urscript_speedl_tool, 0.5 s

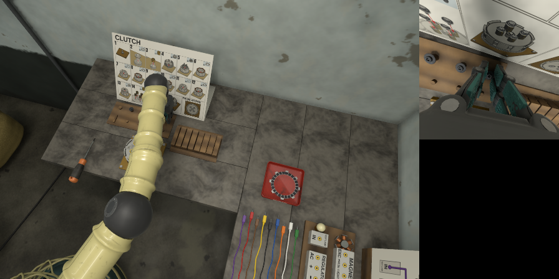R -192 1038 569, 1 100 0, 97 0 -25, 16. Base. Camera 1071, 0 91 40, 100 0 0

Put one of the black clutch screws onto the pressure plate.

speedl(in_tool([-0.003, 0.002, -0.035, 0.00, 0.00, 0.00]), a=5)
rq_move(255)
set_base([0.000, 0.000, 0.000])
